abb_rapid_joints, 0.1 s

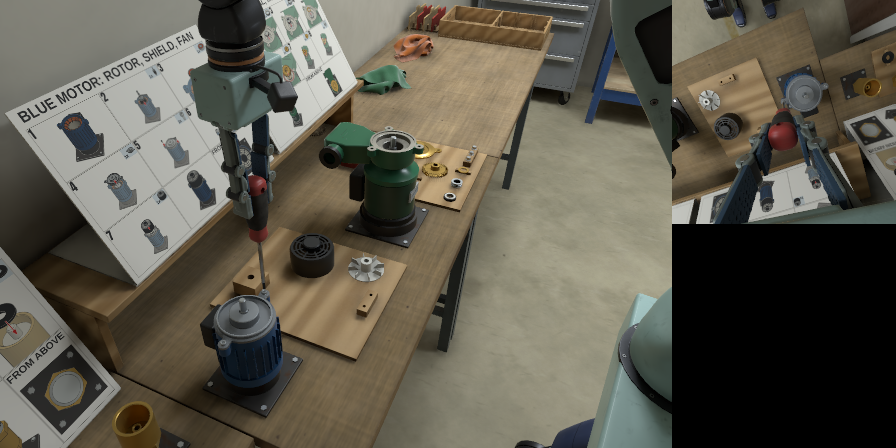R joints -9 30 2 76 -1 74 10, 577 96 320, 1 0 -100, -2 100 0, 31. Torso joints 380. Camera 167 527 719, 43 -67 -61, -84 -54 -1
MoveAbsJ [-8.6,29.7,2.1,76.1,-1.1,73.8,9.5], vmax, fine, tool0;
g_MoveTo 30.7;
Set_torso [380.1];

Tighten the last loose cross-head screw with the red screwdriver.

MoveAbsJ [-4.7,29.7,8.0,76.3,-4.2,73.7,-18.0], vmax, fine, tool0;
g_MoveTo 0.5;
